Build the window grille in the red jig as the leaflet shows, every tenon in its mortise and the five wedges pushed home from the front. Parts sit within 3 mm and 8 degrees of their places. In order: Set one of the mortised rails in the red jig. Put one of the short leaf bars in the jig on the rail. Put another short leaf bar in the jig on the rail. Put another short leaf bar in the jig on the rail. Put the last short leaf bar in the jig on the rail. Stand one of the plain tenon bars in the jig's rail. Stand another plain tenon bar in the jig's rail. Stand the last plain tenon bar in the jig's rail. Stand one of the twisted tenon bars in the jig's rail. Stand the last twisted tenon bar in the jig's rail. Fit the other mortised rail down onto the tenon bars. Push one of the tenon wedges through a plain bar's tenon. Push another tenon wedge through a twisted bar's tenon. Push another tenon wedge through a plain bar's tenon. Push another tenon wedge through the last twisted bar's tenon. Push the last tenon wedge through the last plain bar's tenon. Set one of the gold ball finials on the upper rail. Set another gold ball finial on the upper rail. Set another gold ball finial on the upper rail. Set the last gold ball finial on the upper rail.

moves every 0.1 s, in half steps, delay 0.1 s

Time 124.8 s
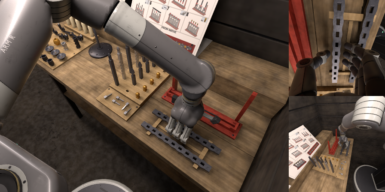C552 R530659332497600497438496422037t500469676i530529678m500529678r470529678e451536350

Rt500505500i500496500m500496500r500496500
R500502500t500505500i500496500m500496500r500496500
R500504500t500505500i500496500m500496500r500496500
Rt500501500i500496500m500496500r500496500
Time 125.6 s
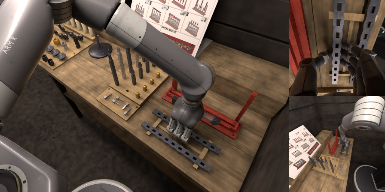C552 R531660332498600497438496422024t500473676i530521678m500521678r470520678e451537350

Rt500510498i500497499m500497499r500497499
Rt500518494i500491497m500493497r500493497
Rt500523491i500488496m500488496r500489496
Rr500488496
Ri500488496m500488496
hold
R499496498
R499482498
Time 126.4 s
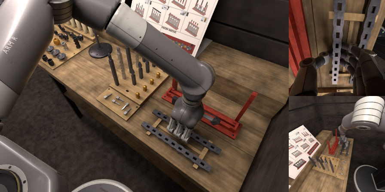C552 R531660332498600497438496422020t500476675i530520677m500520678r470520677e451537350

R501464502
R511448511
R523444523
R539460548
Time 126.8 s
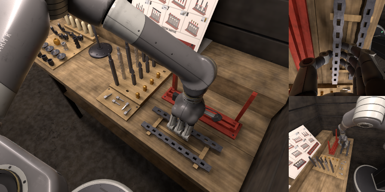C552 R531656333498600497438496422020t500476675i530520677m500520678r470520678e450533349

R554484567
R560502572
R557510567
R543512553
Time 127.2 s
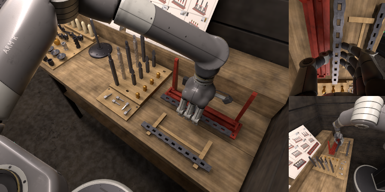C552 R542650346497600496438495422020t500476675i530520677m500520678r470520678e455538349

R531510537
R520506523
R511502511
hold
